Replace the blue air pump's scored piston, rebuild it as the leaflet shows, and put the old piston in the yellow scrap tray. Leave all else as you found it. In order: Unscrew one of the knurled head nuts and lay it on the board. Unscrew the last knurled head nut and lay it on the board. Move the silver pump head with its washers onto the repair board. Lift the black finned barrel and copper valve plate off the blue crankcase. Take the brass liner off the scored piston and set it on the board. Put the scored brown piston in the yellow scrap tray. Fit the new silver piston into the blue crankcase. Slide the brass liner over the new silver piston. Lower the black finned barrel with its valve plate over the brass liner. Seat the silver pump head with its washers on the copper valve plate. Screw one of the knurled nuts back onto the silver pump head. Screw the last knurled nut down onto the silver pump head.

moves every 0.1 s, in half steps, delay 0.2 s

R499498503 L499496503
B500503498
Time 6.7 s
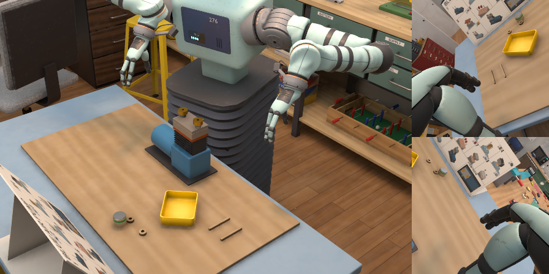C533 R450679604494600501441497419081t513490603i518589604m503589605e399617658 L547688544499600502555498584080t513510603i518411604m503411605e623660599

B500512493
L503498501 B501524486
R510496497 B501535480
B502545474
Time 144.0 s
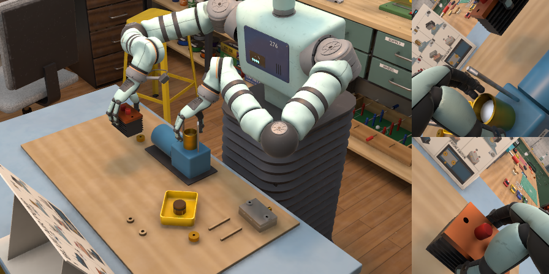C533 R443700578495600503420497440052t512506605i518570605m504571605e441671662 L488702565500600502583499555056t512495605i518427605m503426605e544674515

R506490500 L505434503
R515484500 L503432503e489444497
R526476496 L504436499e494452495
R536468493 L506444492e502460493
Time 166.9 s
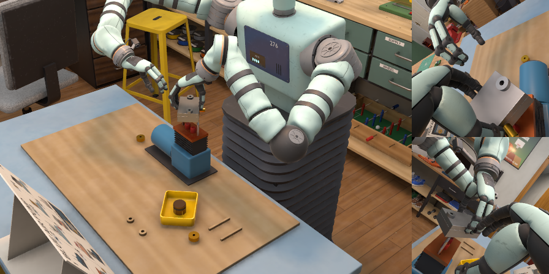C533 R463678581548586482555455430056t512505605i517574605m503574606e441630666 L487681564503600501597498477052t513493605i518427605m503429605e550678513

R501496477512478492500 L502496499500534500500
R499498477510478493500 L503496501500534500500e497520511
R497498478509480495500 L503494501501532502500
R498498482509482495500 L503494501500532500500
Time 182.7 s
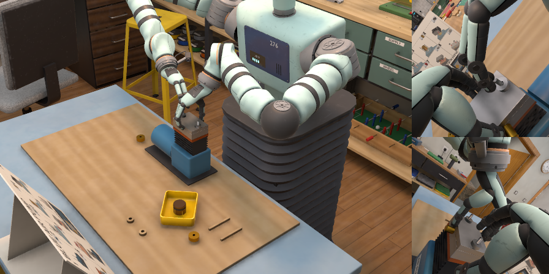C533 R483692583522589459514456411056t512505605i517574605m503574606e444626677 L489695564502600501584497554052t513493605i517428605m504429605e543660512

R490482516t500502500i500497500m500497500 Lt500490500i500506500m500504500
R488490516504504501500t500504500i500495500m500495500 Lt500501500i500499500m500499500
R481502514508510500500i500495500 L503494501t500501500i499499500
R470510518514518498500t500504500i500495500m500495500 L504480501t500502500i499498500m500498500
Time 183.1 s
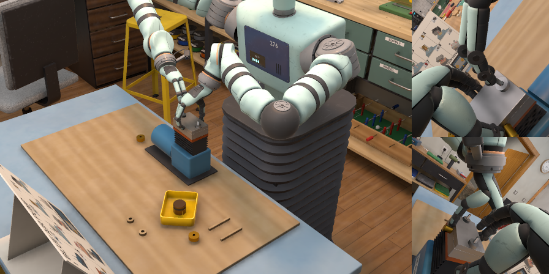C533 R481690585521589459514456411054t512506605i517573605m503572606e445624681 L489695564502600501584497554053t512493605i518427605m503428605e543660512

R458516526518526498500t500504500i500495500m500495500 L504464501t500502500i500498500m500498500
R446520534523534501500t500504500 L504448499t500506499i500495500m500495500
R435526541528542502500t500504500 L502438493t500497500i501503500m500503500
R431534540528546504500i500498500m500498499 L503448476t500491500i500510500m500507500e517478486
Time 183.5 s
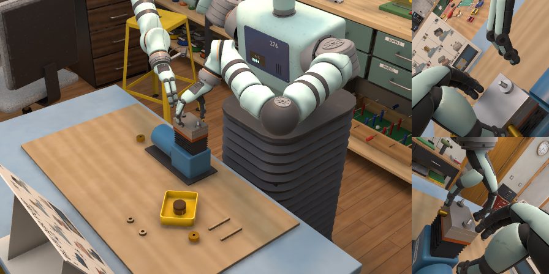C533 R471694591516594468495469405042t513511605i517566605m503566606e449616682 L489688564502600501584498554060t512497605i517423605m503425605e543653512

R434544537527550506500t501514498i500491499m500495499e507476475 L504468453t500488500i500512500m500511500
R441558533528550508500t500503500i500498500m500499500e490508474 L507498427500502500500t500497500i500501500m500501500
R451570532528550508500t500499500i500501500m500501500e478528463 L506522412501502502500t501485498i500508499m500506499
R460576525526548511500e467548462 L506542410t500498500i500503500m500503500
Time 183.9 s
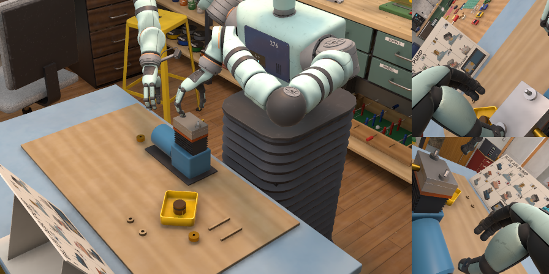C533 R458702599506598481465484408031t513518604i517561605m503562605e451611679 L490681556502600501584498553044t512489604i517432605m503432605e550653507

R469576520523544512500i500503500e463564463 L506552410t501490499i500509499m500506499
R480570517516532510500e468572470 L506556412498502501500t500504500i500500501m500501500
R488560510508520506500e474572483 L506556412499502503500t500503500i500499500
R495544506503510503500e482554489 L506556412499502503500
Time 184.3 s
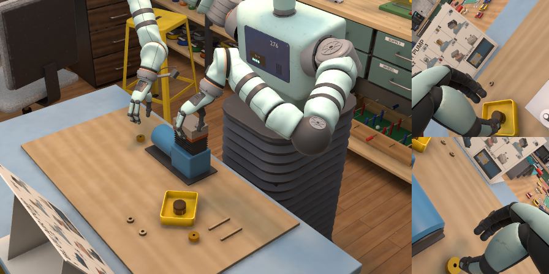C533 R450719605496600499436497423037t513514605i517564605m503564605e444624672 L490691536502600502585497553032t513482604i517438605m503436605e566671503

R501526504e488534495 L504556413
R503510503e493518498 L504558413499502503500
R503502501e497506497 L507558414
Re497502497 L506558412501502502500
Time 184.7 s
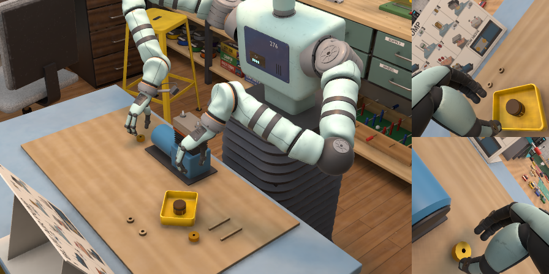C533 R449728606494600501431497427038t513514605i517565605m503564605e441632671 L491706514501600502586498551037t513486604i517436605m503435605e579681503

L505556415
L503556430
L504556451499502503500
L502544474
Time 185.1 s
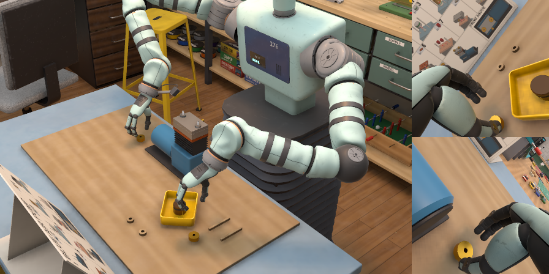C533 R449728606494600501431497427038t513514605i517565605m503564605e441632671 L492719495501600503587498550038t513486604i517435605m503435605e586686505

L500528494
L499512503
hold
L501498502
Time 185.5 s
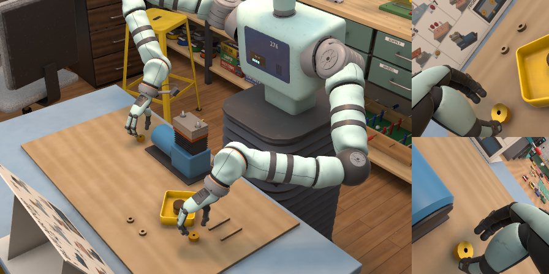C533 R449728606494600501431497427038t513514605i517565605m503564605e441632671 L492727491500600502587499549038t513486604i517435605m503435605e587689506

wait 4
R501498504 L501496502
hold
L501498502
hold
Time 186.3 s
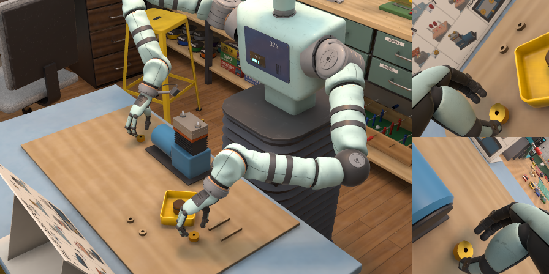C533 R449728606494600501431497427038t513514605i517565605m503564605e441632672 L492727491500600502587499549038t513486604i517435605m503435605e587689506

hold
R500512500e497518497 L503510503
R497526499t500504500i500498500m500497500e493536498 L504524505t500498500i500502500m500502500
R498526501t500506500i500495500m500495500e494534500 L501528504t500495500i500505500m500504500
R501522502e495524497 L499522504m500504500
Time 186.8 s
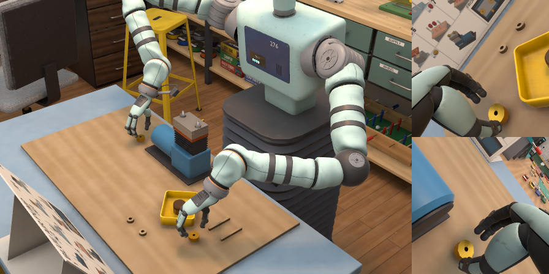C533 R448730606494600502431497427038t513514605i517565605m503564605e440636672 L492729492500600502587499549038t513486604i517435605m503435605e587691507

R503512501t500505500i500496500m500495500e497516497 L501512502i500504500m500504500
Rt500505500i500496500m500495500 Lt500497500i500504500m500504500
Ri500496500 Lt500497500i500504500m500504500
Rt500502500i500499500m501500500 Li500504500m500504500
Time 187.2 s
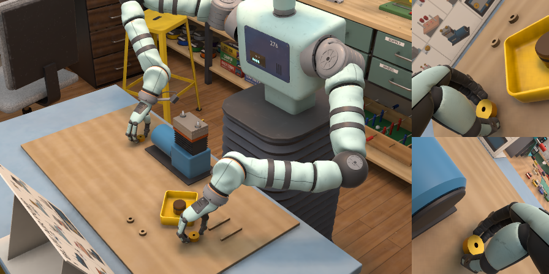C533 R448735606495600501431497427025t513520605i517559605m503558605e440639672 L492734492500600502587499549027t513481604i517441605m504441605e587692508

R501494502t500507498i500496499m500499499 Lt500497500
R501490502t501514496i500493498m500497498 Lt500498500m500500499
R500478500t501516495i500491497m500495498 Lt500492498i500504498m500501499
R502466499500496500500t501515495i500489497m500494498 Lt501487497i500508498m500503499
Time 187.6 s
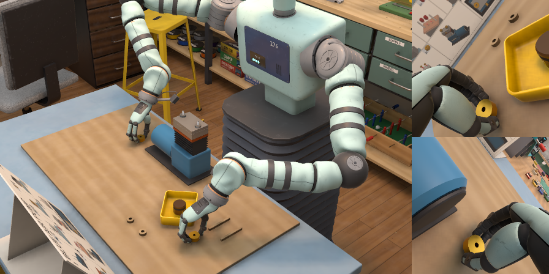C533 R448734606494600501431497427022t513523604i518558605m503557605e440639672 L492734492500600502587499549024t513480604i517444605m503443605e587692508

R506450498500484500500 Lt501486496m500504499
R508434498500468500500t501514496 Lt501486497i500509498m500505499
R511422495502448499500e522444543 Li499510497m500506498
R512418492502434499500e526448542 Lt501486496
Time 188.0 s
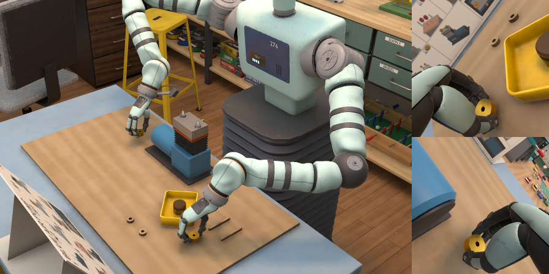C533 R449724605494600501441497419021t513523604i518557605m503557605e442631677 L492734492500600502587499549021t513478604i518444605m503443605e587692508

R510434493500444500500e521458527 Li499510497
R508458493498464501500
R506468494499474498500 Lt501485496
R507470496501476497500
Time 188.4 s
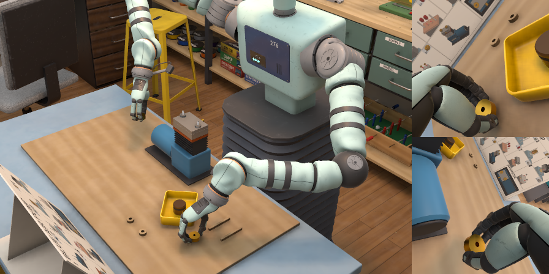C533 R450710604494600499477497403021t513523604i518557605m503557605e447621684 L492734492500600502587499549021t513478604i517445605m503444605e587692508

R510470497500476500500
R506470498501476502500e520448469
R505468494501474502500e507484496
R515456487500458500500
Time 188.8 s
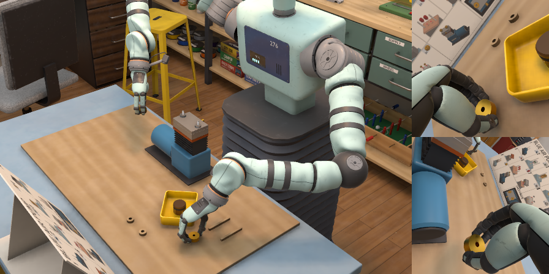C533 R450704603494600498495498400021t513523604i518557605m503557605e451610679 L492734492500600502587499549021t513478604i517445605m503444605e587692508

R526444483501440497500
R537440478499428498500
R549444464499420498500
R560452452499416498500
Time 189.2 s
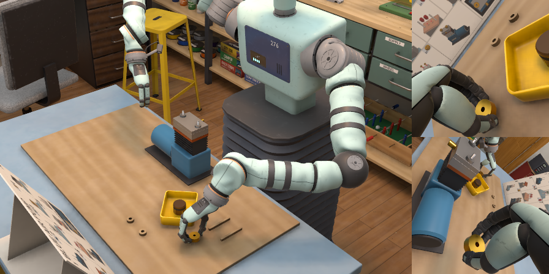C533 R454693599495600496536498407021t513523604i518557605m503557605e448618683 L492734492500600502587499549021t513478604i517445605m503444605e587692508

R568458443500414500500e473530408
R572464442500416500500e474546397
R569466445499420498500e479556387
R560470452499428498500e493556389
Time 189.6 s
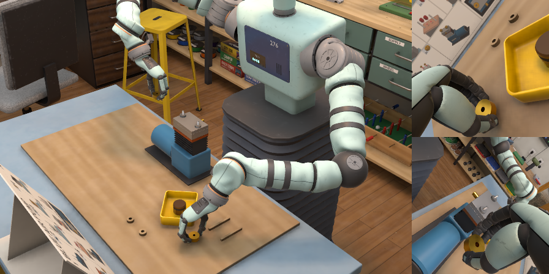C533 R467684585499600494585498447021t513523604i518557605m503557605e443625665 L492734492500600502587499549021t513478604i517445605m503444605e587692508

R552476459500438500500e501558397
R540490469500452500500e507552416
R529510478500466500500e509542436
R517518488500480500500e507532462
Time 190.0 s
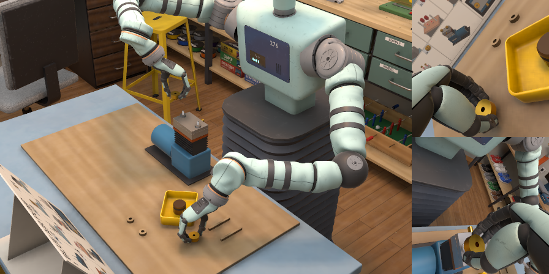C533 R478680575502600495599497489021t513523604i518557605m503557605e443636644 L492734492500600502587499549021t513477604i517445605m503444605e587692508

R508522498500492500500e502530480
R503514501e499522496
R501504502
hold
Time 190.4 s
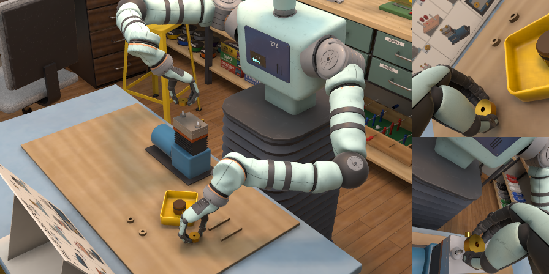C533 R481684572503600495600497503021t513523604i518557605m503557605e443642639 L492734492500600502587499549021t513477604i517445605m503444605e587692508

Rt502515496
hold
R499498504
R498502507
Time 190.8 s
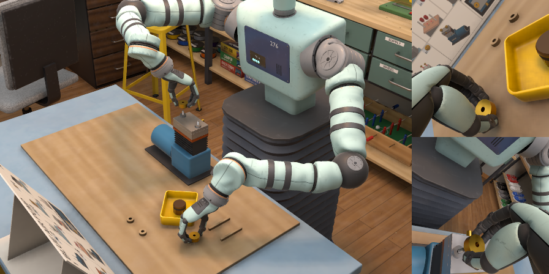C533 R481684572503600495600497502021t513523604i518557605m503557605e443642639 L492734492500600502587499549021t513478604i517445605m503444605e587692508

R500504506
R501506504
R501506502
R501506502
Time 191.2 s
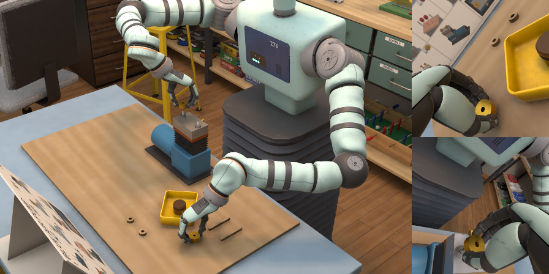C533 R481686573503600495600497502021t513523604i518557605m503556605e443643639 L492734492500600502587499549021t513478604i517445605m503444605e587692508

R501506502
R501506502
R501506504
R501506504
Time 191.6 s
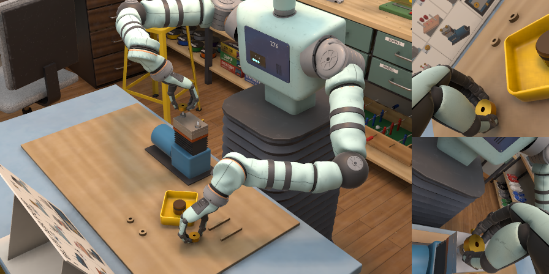C533 R480688573503600495600497502021t513523604i518557605m503556605e443645639 L492734492500600502587499549021t513478604i517445605m503444605e587692508

R501506502
R501506502
hold
R501496504
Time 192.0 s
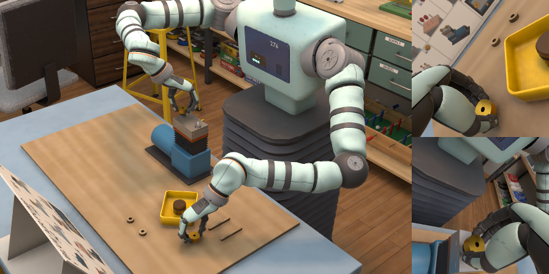C533 R481690572503600495600497502021t513523604i518557605m503556604e443646639 L492734492500600502587499549021t513478604i517445605m503444605e587692508

hold
hold
hold
hold
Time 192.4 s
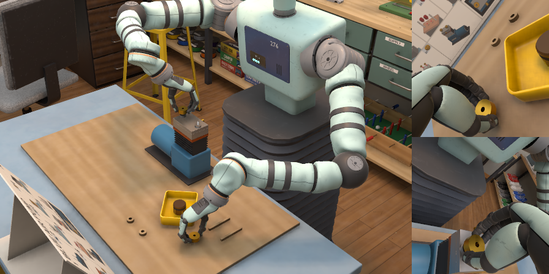C533 R481690572503600495600497502021t513523604i518557605m503556604e443646639 L492734492500600502587499549021t513478604i517445605m503444605e587692508

hold
R499498504499548503500
R499498504499598503500
R499498504498614501500t501513496i498491497m501495499
R499498503499614498500
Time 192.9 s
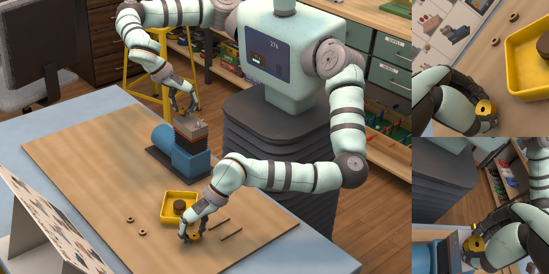C533 R481690574499600495590499456021t513523604i519557605m503557605e441645647 L492734492500600502587499549021t513478604i517445605m503444605e587692508

R499498503497610499500i498491498m501495499
R499498503498606501500
R499498503498606501500t501512497
R499498503497604499500
